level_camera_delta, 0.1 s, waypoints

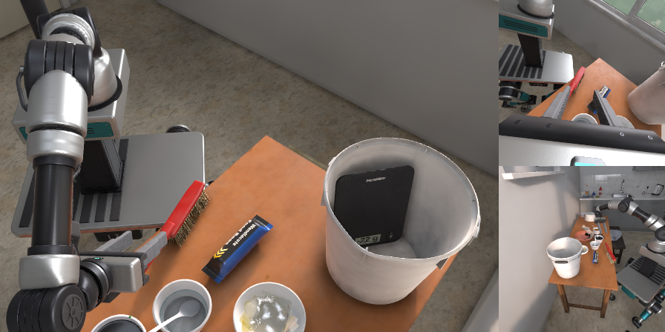R -197 736 433, 22 62 75, 97 -19 -13, 58. Camera 951, 0 77 64, 100 1 0

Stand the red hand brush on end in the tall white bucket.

R461566495520526514500
